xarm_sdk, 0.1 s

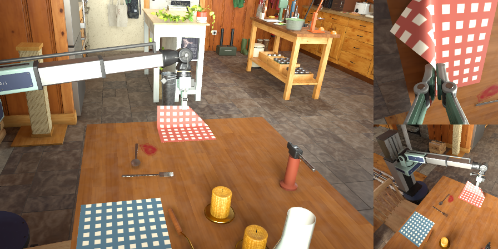R 952 61 852, 0 -27 -96, 0 -96 27, 2. Base. Camera 644 -1291 1418, 21 88 -43, 98 -21 5
arm.set_servo_cartesian([952.3, 61.2, 851.6, 164.3, -0.1, 0.1])
arm.set_gripper_position(14)
base.move(0.0, 0.0, 0.0)

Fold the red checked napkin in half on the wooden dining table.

arm.set_servo_cartesian([951.8, 39.0, 854.6, 176.1, -0.3, 0.1])
arm.set_gripper_position(0)
base.move(-0.1, 0.0, 0.0)
